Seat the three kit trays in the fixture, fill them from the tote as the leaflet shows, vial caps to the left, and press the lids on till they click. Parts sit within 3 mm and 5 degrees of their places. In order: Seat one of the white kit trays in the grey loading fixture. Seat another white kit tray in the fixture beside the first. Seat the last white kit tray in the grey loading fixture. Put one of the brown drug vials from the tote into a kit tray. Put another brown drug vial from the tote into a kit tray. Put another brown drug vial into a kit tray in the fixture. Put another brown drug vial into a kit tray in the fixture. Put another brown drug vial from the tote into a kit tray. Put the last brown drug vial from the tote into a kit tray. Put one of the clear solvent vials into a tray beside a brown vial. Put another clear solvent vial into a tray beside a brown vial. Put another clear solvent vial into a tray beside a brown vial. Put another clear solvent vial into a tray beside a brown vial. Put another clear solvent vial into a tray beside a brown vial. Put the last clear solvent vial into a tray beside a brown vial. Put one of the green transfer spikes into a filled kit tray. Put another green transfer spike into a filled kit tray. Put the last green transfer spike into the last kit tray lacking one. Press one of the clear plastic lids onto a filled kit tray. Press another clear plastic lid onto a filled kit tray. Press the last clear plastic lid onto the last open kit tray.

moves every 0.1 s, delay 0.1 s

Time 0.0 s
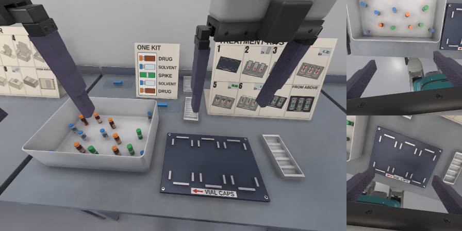C546 R527546302500600500599500510128e594513296 L447540289500600500599500511128e384506263 E494546

hold
R500497500 L500497500
R500491500e500491500 L500491500e500491500
R500483500e500483500 L500483500e500483500
R500477500e500478500 L500477500e501478500
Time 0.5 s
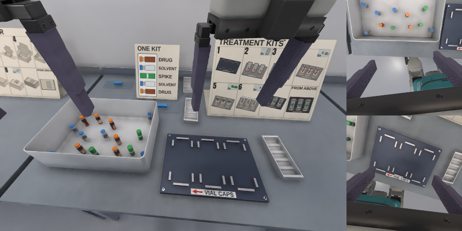C546 R527546302500600500599500510128e594514296 L447539289500600500599500511128e384507263 E494546

R500475500e499478500 L500475500e501478500
R500478500e499479500 L500478500e500479500
R500480500e500480500 L500480500e500480500
R500481500e500481500 L500481500e500481500
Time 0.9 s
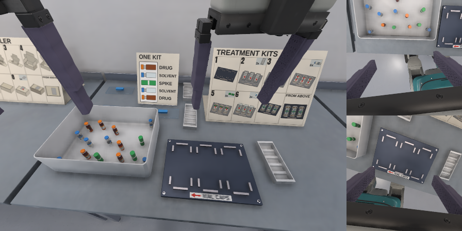C546 R527545302500600500599500510128e593513296 L447538289500600500599500510128e384506263 E494546

R500482500e500481500 L500482500e500482500
R500487500e502484500 L500487500e498484500
R500494500e502490500 L500494500e498490500
hold
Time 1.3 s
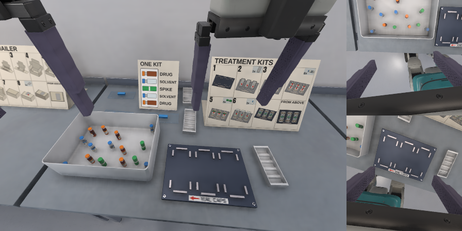C545 R527546302500600500599500510128e594513296 L447540289500600500599500511128e384506264 E494546

hold
hold
hold
hold
B500500495
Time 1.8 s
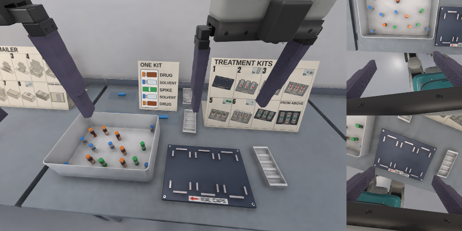C546 R527546302500600500599500510128e594513296 L447540289500600500599500511128e384506263 E494546

B499500486
B499500475
B498500465
R501500500 L501500500 B498500456
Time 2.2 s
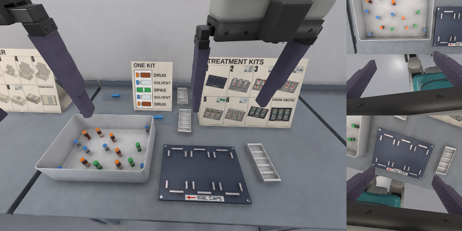C545 R527546302500600500599500510128e593513298 L447540289500600500599500511128e383506262 E494546

B497500448
L501500500 B497500441
R501500499 B496500435
B496500430
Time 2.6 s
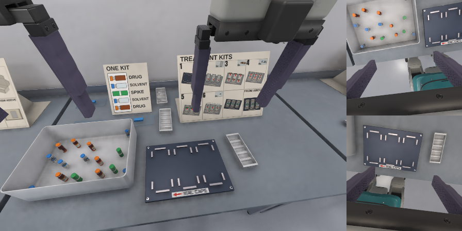C546 R527546302500600500599500510128e592513299 L447540289500600500599500511128e383506261 E494546

B496501425
B496501422
L500500501 B496500421
B496500422
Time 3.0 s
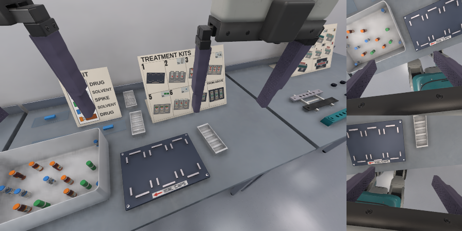C546 R527546302500600500599500510128e592513299 L447540289500600500599500511128e383506260 E494546

B496500423
B496500426
B496500430
B497501435
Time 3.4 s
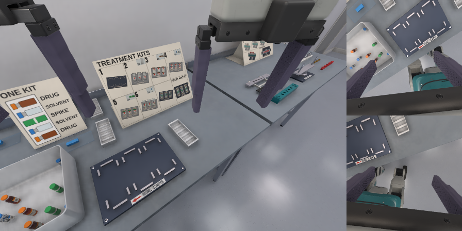C546 R527546302500600500599500510128e594513296 L447540289500600500599500511128e384506264 E494546

B497501441
B497500448
L499500499 B498500457
R500500500 B498500466
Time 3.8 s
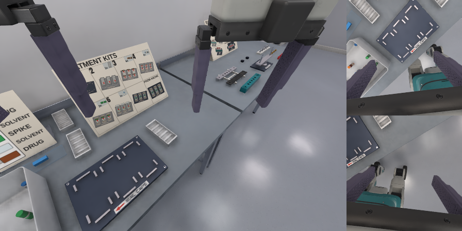C546 R527546302500600500599500510128e594513296 L447540289500600500599500511128e384506264 E494546

B499500476
B499500486
R499500501
L499500500
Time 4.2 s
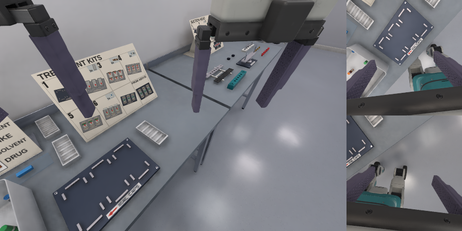C546 R527546302500600500599500510128e594513296 L447540289500600500599500511128e384506263 E494546

hold
hold
hold
E503500
E520502
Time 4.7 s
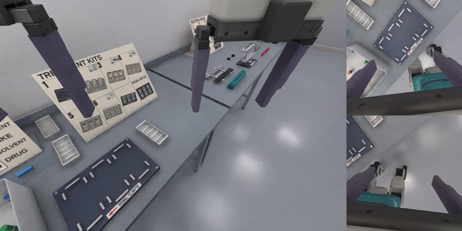C546 R527546302500600500599500510128e594513296 L447540289500600500599500511128e384506263 E494546

E548505
E582508
E611511
E633513
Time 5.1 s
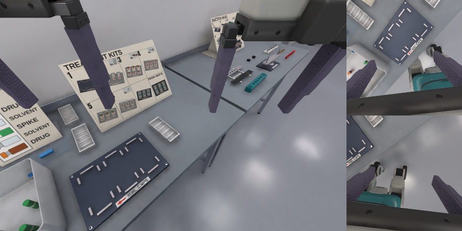C546 R539546296500600500600500493128e604513279 L457540297500600500600500494128e391505283 E504547

E644514
E643514
E629513
E605511
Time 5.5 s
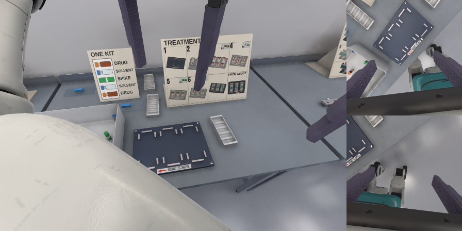C550 R569545263500600500579500438128e613511212 L502539309500600500579500438128e440504335 E538550

E572507
hold
hold
hold
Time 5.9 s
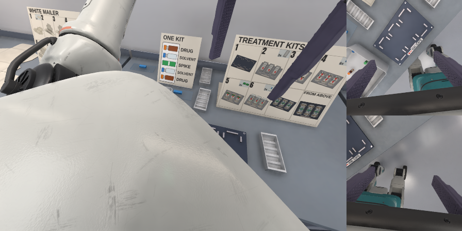C552 R576544235500600500550500414128e598511172 L531538303500600500550500414128e482504350 E560552

hold
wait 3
E494501
E471503
E440505
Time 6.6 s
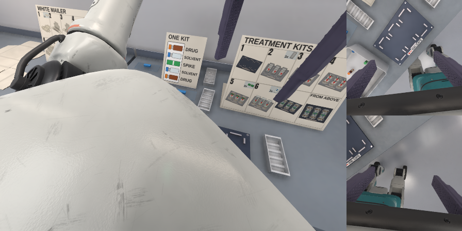C552 R576544234500600500549500413128e598511170 L532538303500600500549500413128e484504350 E560552

E414506
E405507
E417506
E447504
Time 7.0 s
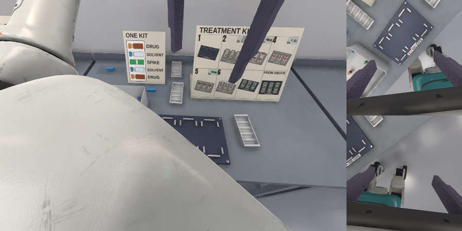C553 R572544258500600500573500432128e611510204 L509537310500600500573500432128e448503340 E543554

hold
hold
hold
hold
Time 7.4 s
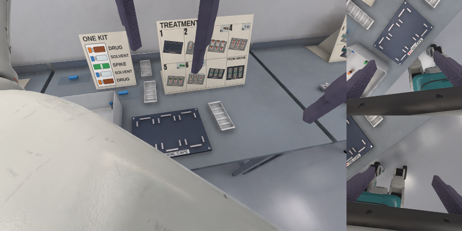C554 R566543271500600500584500446128e615510225 L494537310500600500585500447128e430503330 E532555

hold
hold
L504502502500498500460
L509505504500496500460e503496499
L518514507500493500460e504491497
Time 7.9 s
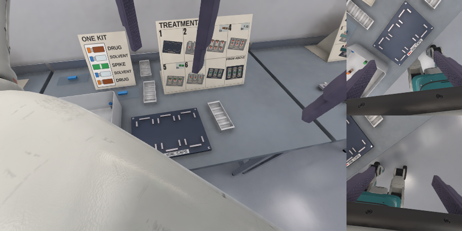C554 R566543271500600500585500447128e615510225 L495537311500600500585500448128e430503330 E532555

L525523510500490500500e508490497
L530532514500488500460e515498502
L534538516501486499464
L536542516501485499500
